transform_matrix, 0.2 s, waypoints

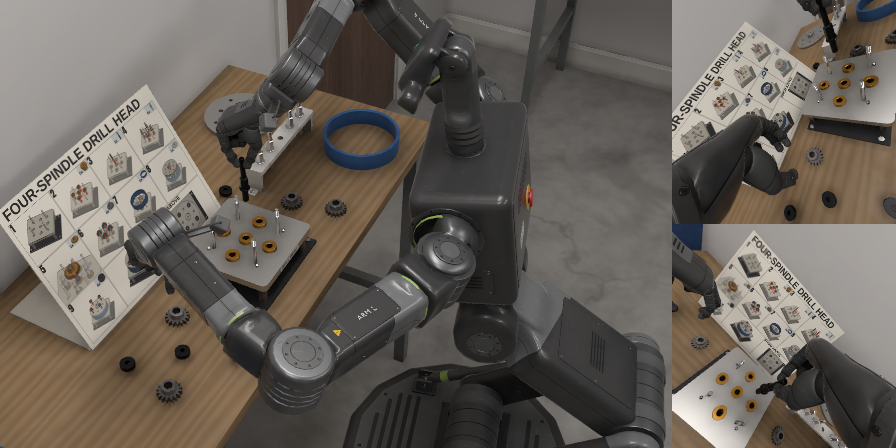R 446 41 235, 0 -1 -100, 100 -2 0, 0, tips 15 36 124, 16 55 125, 6 45 63, -10 42 56, -22 42 51. L 518 260 142, 0 0 -100, -57 82 0, 34, tips 15 -22 124, 24 -71 125, 6 -71 125, -10 -40 66, -21 -39 60. Camera -45 1357 1391, 17 -71 -68, -97 -23 0
right matrix: 0.020 1.000 0.000 0.446 1.000 -0.020 -0.008 0.041 -0.008 0.000 -1.000 0.235; gripper: 0.000; thumb: 0.015 0.036 0.124; index: 0.016 0.055 0.125; middle: 0.006 0.045 0.063; ring: -0.010 0.042 0.056; little: -0.022 0.042 0.051
left matrix: -0.821 -0.571 -0.005 0.518 -0.571 0.821 -0.003 0.260 0.005 0.000 -1.000 0.142; gripper: 0.034; thumb: 0.015 -0.022 0.124; index: 0.024 -0.071 0.125; middle: 0.006 -0.071 0.125; ring: -0.010 -0.040 0.066; little: -0.021 -0.039 0.060

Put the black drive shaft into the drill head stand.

right matrix: 0.008 1.000 0.001 0.444 1.000 -0.008 -0.004 0.068 -0.004 0.001 -1.000 0.211; thumb: 0.018 0.056 0.116; index: 0.020 0.035 0.116; ring: -0.011 0.043 0.055; little: -0.021 0.042 0.051
left matrix: -0.821 -0.571 -0.004 0.518 -0.571 0.821 -0.002 0.260 0.005 0.001 -1.000 0.142; index: 0.024 -0.072 0.126; middle: 0.006 -0.072 0.126; ring: -0.010 -0.041 0.065; little: -0.021 -0.039 0.059
